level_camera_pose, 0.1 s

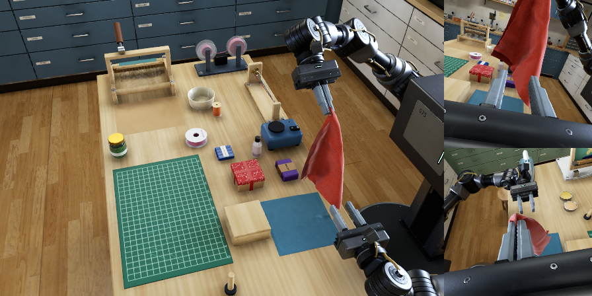R 264 615 803, 26 53 -81, -95 0 -31, 2. L 298 795 631, -26 -1 96, 96 -1 26, 33. Camera 1816, 0 68 73, 100 0 0
R566654451526553419405500469002 L574699408474499596596499526033

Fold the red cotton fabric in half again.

R566654452530553421407500464004 L573699409477496597597500523032
